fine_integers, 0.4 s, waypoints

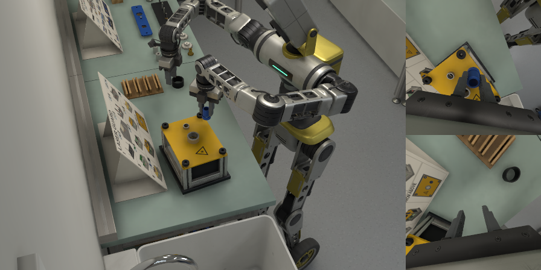R 320 -380 172, 0 0 -100, -85 -53 0, 40. L 349 -113 206, -1 0 -100, -45 89 0, 26. Base. Camera 1179 963 1475, -42 -56 -72, -80 61 0
31985,-37977,17235,-27480,15166,32,4039,34873,-11311,20568,7314,-30437,15,2565,0,0,0

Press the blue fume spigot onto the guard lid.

31984,-38012,17219,-27480,15165,37,4039,41207,-14811,20514,8234,-30326,9,0,-1,1,3
